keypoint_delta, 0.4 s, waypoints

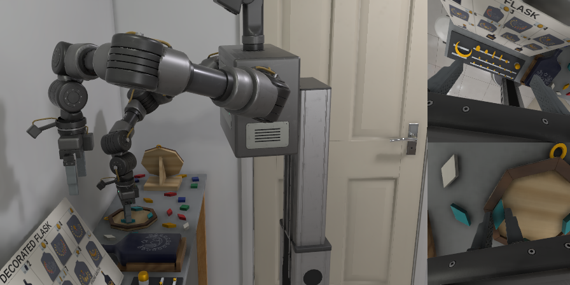R -335 771 1609, 0 100 0, -33 0 94, 20. L -338 419 1087, 0 100 0, -10 0 99, 110. Base. Camera 814, -1 29 96, 100 3 0

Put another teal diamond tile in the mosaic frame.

R501506502499500504502500495 L500500501 B500500499
